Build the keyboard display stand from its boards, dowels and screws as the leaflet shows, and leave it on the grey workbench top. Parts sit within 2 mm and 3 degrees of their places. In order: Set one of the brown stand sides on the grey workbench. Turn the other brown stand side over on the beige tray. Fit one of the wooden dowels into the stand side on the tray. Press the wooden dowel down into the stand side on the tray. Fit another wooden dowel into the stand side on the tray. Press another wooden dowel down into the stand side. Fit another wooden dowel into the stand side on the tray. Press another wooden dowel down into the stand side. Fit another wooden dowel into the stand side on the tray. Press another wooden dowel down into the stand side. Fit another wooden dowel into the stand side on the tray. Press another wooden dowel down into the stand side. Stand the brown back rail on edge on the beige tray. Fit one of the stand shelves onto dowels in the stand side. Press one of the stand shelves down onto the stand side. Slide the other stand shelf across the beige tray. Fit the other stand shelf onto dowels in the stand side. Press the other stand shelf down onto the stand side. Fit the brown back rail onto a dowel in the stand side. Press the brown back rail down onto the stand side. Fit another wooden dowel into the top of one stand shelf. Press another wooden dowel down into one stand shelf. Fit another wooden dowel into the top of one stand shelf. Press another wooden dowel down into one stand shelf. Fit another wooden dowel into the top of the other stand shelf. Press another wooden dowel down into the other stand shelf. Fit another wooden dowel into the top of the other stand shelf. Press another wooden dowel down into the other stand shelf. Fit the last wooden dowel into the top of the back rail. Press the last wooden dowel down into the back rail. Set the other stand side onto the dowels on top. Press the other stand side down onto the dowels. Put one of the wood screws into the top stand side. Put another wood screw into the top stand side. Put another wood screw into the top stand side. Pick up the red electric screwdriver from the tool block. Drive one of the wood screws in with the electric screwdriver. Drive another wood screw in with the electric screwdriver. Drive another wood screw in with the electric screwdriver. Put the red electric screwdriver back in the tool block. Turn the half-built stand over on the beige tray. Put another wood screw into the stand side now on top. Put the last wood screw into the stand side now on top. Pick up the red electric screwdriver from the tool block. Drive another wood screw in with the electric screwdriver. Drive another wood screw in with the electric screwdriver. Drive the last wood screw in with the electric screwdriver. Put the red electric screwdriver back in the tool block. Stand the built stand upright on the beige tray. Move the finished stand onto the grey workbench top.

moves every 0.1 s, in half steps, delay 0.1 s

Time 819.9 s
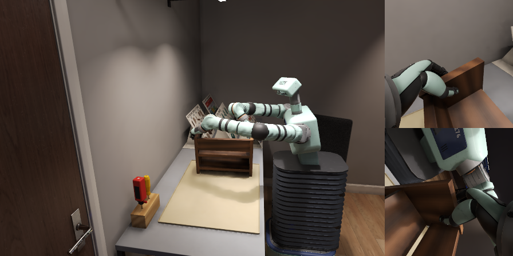C518 R583649637494593465598500482016t513525605i518553606m503553606e594622716 L502649651511582556598499482015t513476605i517448606m504447606e581617579

Rt505536480i499472487m501487493 Lt505462479i499527486m500512493
Rt509547462i498462476m501480489 Lt509451461i498536476m501519489
Rt509547462m501480489 Li499536476m501518490
Ri498463475 Li498536476m502518490
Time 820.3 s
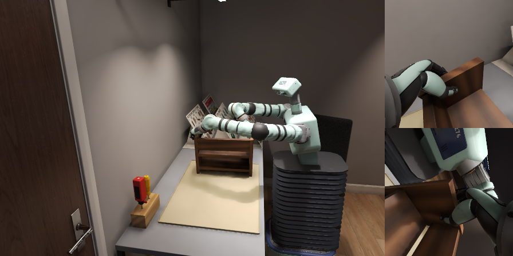C518 R583649637494593465598500482011t513528604i517551605m504552605e594622716 L502649651511582556598499482011t513473604i517449605m503449604e581617579

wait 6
R504496501
hold
hold
R504490501 L502490501
R504486501 L502486501
